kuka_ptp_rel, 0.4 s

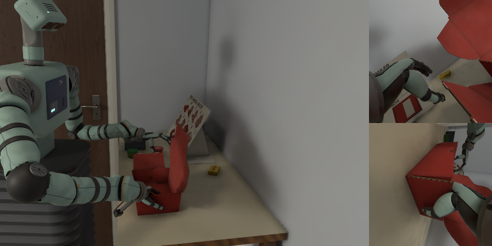R joints 36 57 -66 102 46 -12 -38, 468 -148 31, 71 10 -70, -6 100 8, 12, tips 12 28 104, 17 52 105, 3 52 105. L joints -4 24 -17 120 -2 -43 58, 457 207 99, 59 -18 -79, -81 -9 -58, 60, tips 13 -3 104, 17 -75 105, 3 -76 105. Torso joints 332. Base. Camera 529 -1098 610, 1 96 -28, 100 0 3

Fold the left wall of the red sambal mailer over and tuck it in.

R: PTP_REL {A1 -0.11, A2 0.07, A3 0.19, A4 0.22, A5 -0.05, A6 -0.19, A7 0.09}
R: GRIP(15.4)
R: SET_thumb({thumb_x -0.1, thumb_y -2.7, thumb_z 1.0})
R: SET_index({index_x 0.0, index_y 0.9, index_z 1.0})
R: SET_middle({middle_x -1.0, middle_y 0.9, middle_z 1.0})
L: PTP_REL {A1 -10.05, A2 -6.51, A3 -2.13, A4 1.61, A5 -19.98, A6 4.20, A7 10.67}
L: GRIP(60.0)
